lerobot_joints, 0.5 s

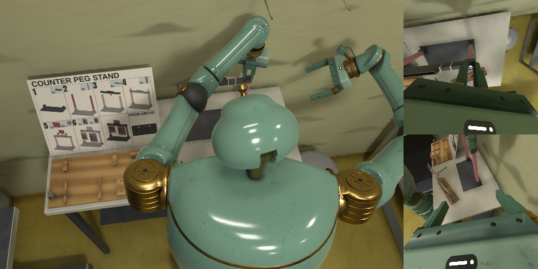R joints 76 50 -70 70 -78 94 70, 543 -237 230, -5 82 -57, 100 5 0, 110. L joints 82 -11 -49 46 101 -139 -91, 569 -21 229, 0 1 -100, -16 -99 -1, 14. Torso joints 359. Base. Camera -277 90 1232, 51 3 -86, 6 -100 0
{"right_j1.pos": 76.4, "right_j2.pos": 50.2, "right_j3.pos": -69.8, "right_j4.pos": 69.5, "right_j5.pos": -77.5, "right_j6.pos": 94.3, "right_j7.pos": 70.1, "right_grip.pos": 100, "left_j1.pos": 82.0, "left_j2.pos": -11.1, "left_j3.pos": -49.4, "left_j4.pos": 45.9, "left_j5.pos": 101.4, "left_j6.pos": -139.4, "left_j7.pos": -91.2, "left_grip.pos": 13, "t1.pos": 359.1, "forward.pos": 0.0, "left.pos": 0.0, "turn_left.pos": 0.0}

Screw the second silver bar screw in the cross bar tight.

{"right_j1.pos": 76.4, "right_j2.pos": 50.2, "right_j3.pos": -69.8, "right_j4.pos": 69.5, "right_j5.pos": -77.5, "right_j6.pos": 94.3, "right_j7.pos": 70.1, "right_grip.pos": 100, "left_j1.pos": 82.0, "left_j2.pos": -11.2, "left_j3.pos": -49.4, "left_j4.pos": 45.8, "left_j5.pos": 101.3, "left_j6.pos": -139.2, "left_j7.pos": -91.3, "left_grip.pos": 0, "t1.pos": 359.1, "forward.pos": -0.1, "left.pos": 0.1, "turn_left.pos": 0.0}
